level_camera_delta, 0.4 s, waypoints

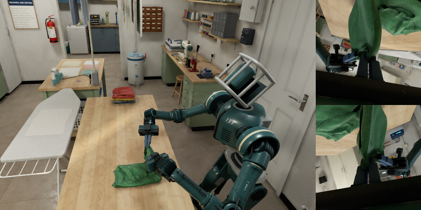R -41 745 957, -5 47 -88, 99 -12 -12, 5. L -21 749 855, -38 48 79, -87 12 -49, 4. Base. Camera 1790, 1 46 89, 100 -2 0

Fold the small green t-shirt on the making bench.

R455519494500517475499 L457518493509483477496 B500500500
